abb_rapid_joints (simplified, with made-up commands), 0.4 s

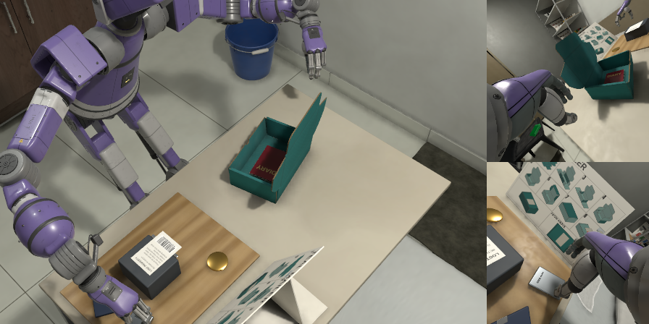R joints 75 72 -46 66 93 -54 -26, 544 -531 921, 1 0 -100, 99 17 1, 78, tips 15 0 124, 24 93 125, 6 93 125, -10 40 66. L joints 25 52 26 99 96 -75 -47, 465 384 969, 27 -26 -93, -69 62 -37, 31, tips 15 -24 125, 24 -70 125, 6 -70 125, -10 -40 66. Torso joints 425. Base. Camera 1158 -830 2246, -39 49 -78, 80 60 -3
T_ROB_R: MoveAbsJ [75.1,72.4,-46.4,66.3,93.1,-53.9,-25.5], v10, fine, tool0;
T_ROB_R: g_MoveTo 77.6;
T_ROB_R: Set_thumb [15.2,0.3,124.2];
T_ROB_R: Set_index [23.5,93.2,125.2];
T_ROB_R: Set_middle [6.2,92.6,125.3];
T_ROB_R: Set_ring [-9.9,40.1,66.3];
T_ROB_L: MoveAbsJ [25.5,52.2,25.7,99.2,96.3,-74.5,-46.6], v10, fine, tool0;
T_ROB_L: g_MoveTo 30.6;
T_ROB_L: Set_thumb [15.3,-24.1,124.7];
T_ROB_L: Set_index [23.6,-69.7,125.3];
T_ROB_L: Set_middle [6.5,-69.7,125.3];
T_ROB_L: Set_ring [-10.0,-40.3,66.0];
Set_torso [425.4];
Set_base [0.0,0.0,0.0];

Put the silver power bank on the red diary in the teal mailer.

T_ROB_R: MoveAbsJ [66.8,67.4,-45.9,60.0,96.4,-45.6,-33.3], v300, fine, tool0;
T_ROB_R: g_MoveTo 77.7;
T_ROB_R: Set_thumb [15.4,0.9,124.9];
T_ROB_R: Set_index [23.6,93.0,124.9];
T_ROB_R: Set_middle [6.7,92.9,125.3];
T_ROB_R: Set_ring [-9.8,40.2,66.7];
T_ROB_L: g_MoveTo 30.9;
T_ROB_L: Set_thumb [15.5,-23.9,124.7];
T_ROB_L: Set_index [23.7,-70.2,126.0];
T_ROB_L: Set_middle [6.4,-69.5,124.9];
T_ROB_L: Set_ring [-10.0,-40.3,66.9];
Set_base [0.1,-0.1,0.0];
